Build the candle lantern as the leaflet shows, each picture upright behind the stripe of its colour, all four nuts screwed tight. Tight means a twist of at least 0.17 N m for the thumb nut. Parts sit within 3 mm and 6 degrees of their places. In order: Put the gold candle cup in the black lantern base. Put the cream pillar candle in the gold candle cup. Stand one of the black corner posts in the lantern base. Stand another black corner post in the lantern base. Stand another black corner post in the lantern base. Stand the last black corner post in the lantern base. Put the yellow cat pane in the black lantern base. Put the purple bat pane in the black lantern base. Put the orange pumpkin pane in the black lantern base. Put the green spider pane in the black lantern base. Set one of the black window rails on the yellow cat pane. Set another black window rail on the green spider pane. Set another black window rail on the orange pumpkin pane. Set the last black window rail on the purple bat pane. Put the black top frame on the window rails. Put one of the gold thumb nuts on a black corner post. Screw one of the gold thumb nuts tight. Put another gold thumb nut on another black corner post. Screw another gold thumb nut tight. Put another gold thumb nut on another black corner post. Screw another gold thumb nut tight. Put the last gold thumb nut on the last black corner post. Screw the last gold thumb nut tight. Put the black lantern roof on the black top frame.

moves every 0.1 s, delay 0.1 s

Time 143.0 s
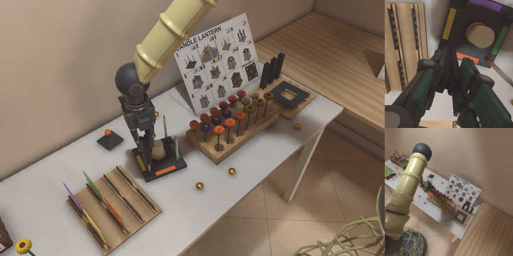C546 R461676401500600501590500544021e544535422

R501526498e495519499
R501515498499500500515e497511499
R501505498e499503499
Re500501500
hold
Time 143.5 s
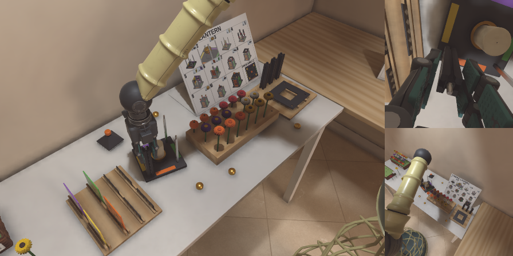C546 R461685400500600500590500544037e542541422

hold
hold
hold
R500487499
R501474500
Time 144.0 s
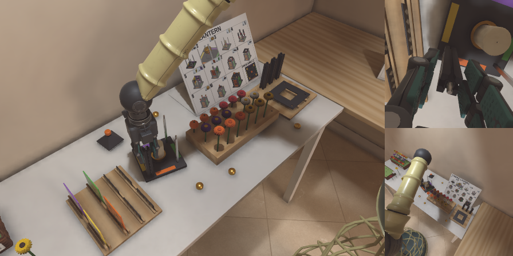C546 R461685400500600500590500544037e542540422

R505465504501501500500
R512465510500503500509
R522475522500507500500e518469514
R532488534500510500500e520474518
R538496540500512500500e522479522
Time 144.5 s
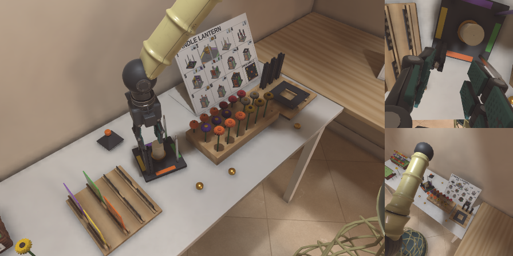C546 R468670407500600501593500537046e551524428

R540499540499512500500e523483524
R539500539499512499500e522485522
R538501538500512499500e521487520
R538501537500511499500e522487519
R539501537500511499500
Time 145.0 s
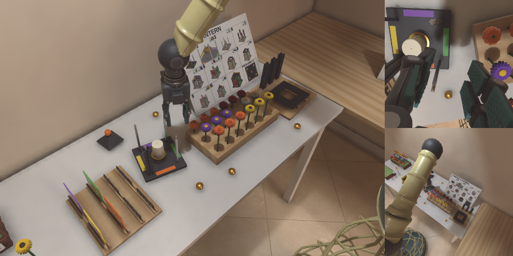C546 R489669429499600500599501515046e563515440

R539499538500512500500
R539498539500512500500e524489519
R539499539500512499500e523490517
R538500539501512499500e524492518
R538501538501511499500e525494519
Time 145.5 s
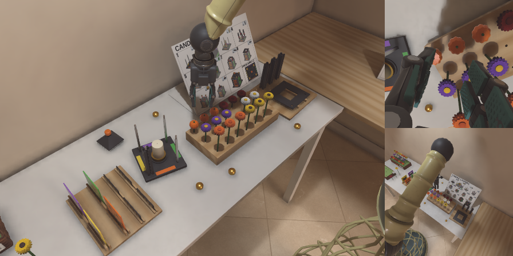C546 R510669451500600500600500493046e577510451

R538500538500511500500e526494518
R539499538500512500500e528494518
R539499537500512499500e528496518
R539499539500511499500e529497518
R538500540500511500500e530498518
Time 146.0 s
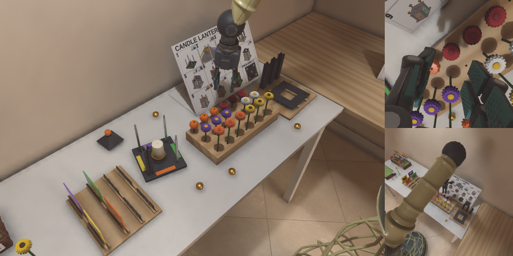C546 R531669472500600500596500471046e592507462

R538501539500512500500
R538502537501512499500
R538501537501512499500e527501514
R537499537500512500500e530501514
R538498537500512500500e532501514
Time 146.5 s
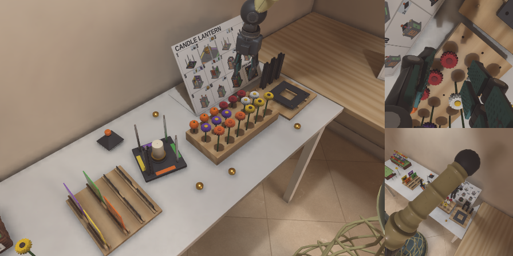C546 R552670493500600500587500450046e610508472

R539499537500511500500e531502513
R539500537500511499500e531504513
R537500536501511499500e530505512
R530499530501510500500e525504509
R524499522500507500500e519503506
